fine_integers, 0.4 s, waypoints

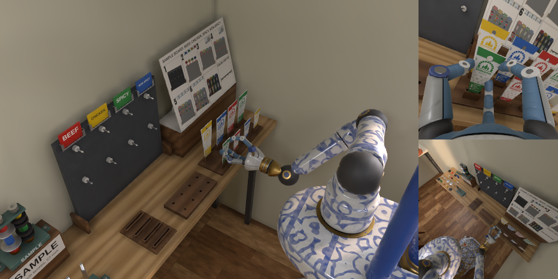R 534 -187 101, 100 -5 3, -4 -99 -11, 44, tips 0 -35 146, 23 15 145, -23 15 146. Base. Camera 38 791 1088, 39 -65 -65, -86 -51 0
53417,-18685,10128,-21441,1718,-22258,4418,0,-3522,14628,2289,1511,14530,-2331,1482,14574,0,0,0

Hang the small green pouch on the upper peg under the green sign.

53315,-18513,12328,-21536,1650,-22229,2912,0,-2898,14456,1989,1111,14430,-1931,1082,14474,-33,-11,-1
